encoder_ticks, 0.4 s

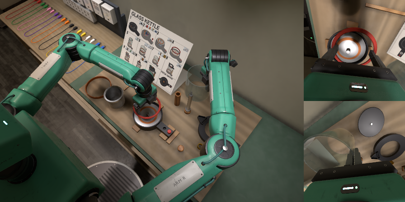R joints 89 20 -85 56 -94 93 -125, 771 -173 121, 1 0 -100, -34 -94 0, 4. L joints 90 21 -93 104 -92 88 -10, 523 13 83, 0 0 -100, 100 -4 0, 100. Torso joints 555. Base. Camera 217 -350 916, 35 37 -86, 65 -75 -6
3062,2279,1086,2683,978,3110,628,4,3067,2290,995,3230,1006,3045,1939,100,555,0,0,2048

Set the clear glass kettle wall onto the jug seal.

3061,2280,1086,2686,977,3108,629,0,3052,2264,986,3247,991,3035,1981,105,555,0,0,2048
